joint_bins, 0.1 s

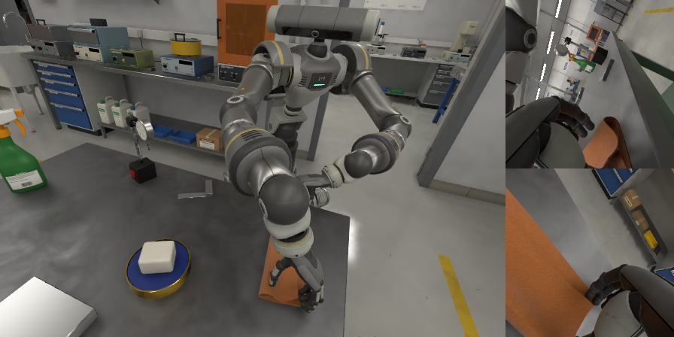R joints 99 42 -73 40 90 -74 -66, 755 -415 30, -7 -34 -94, 51 80 -33, 48, tips 13 9 105, 18 70 105, 4 70 105, -11 70 102, -23 72 92. L joints 87 -1 -83 73 110 -38 -77, 554 -284 30, 16 -52 -84, 49 78 -38, 48, tips 12 -9 105, 18 -70 105, 3 -69 106, -10 -70 102, -23 -72 92. Torso joints 181. Camera 953 -603 453, -76 37 -53, 40 91 6

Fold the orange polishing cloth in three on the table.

127 128 130 128 131 129 127 153 128 128 128 128 128 128 128 128 128 128 128 128 128 128 128 131 128 126 128 125 127 132 152 128 128 128 128 128 128 128 128 128 128 128 128 128 128 128 128
